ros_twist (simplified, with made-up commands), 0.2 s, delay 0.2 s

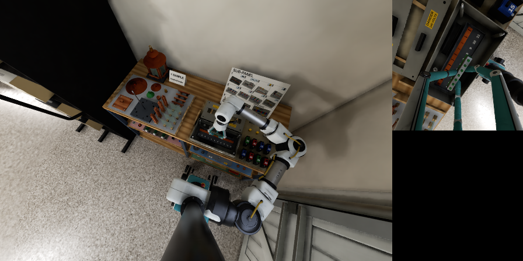R 438 -4 138, 1 -1 -100, -100 3 -1, 26, tips 0 -7 199, 21 14 200, -22 13 200. Base. Camera 91 14 988, 35 14 -93, 36 -93 0

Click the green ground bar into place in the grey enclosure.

twist: {linear: {x: -0.037, y: 0.037, z: -0.098}, angular: {x: 0.00, y: 0.00, z: 0.00}}
gripper: {position: 0.011}
thumb: {thumb_x: 0.000, thumb_y: 0.000, thumb_z: 0.000}
index: {index_x: 0.000, index_y: 0.000, index_z: 0.000}
middle: {middle_x: 0.000, middle_y: 0.000, middle_z: 0.000}
cmd_vel: {linear: {x: 0.000, y: 0.000}, angular: {z: 0.00}}
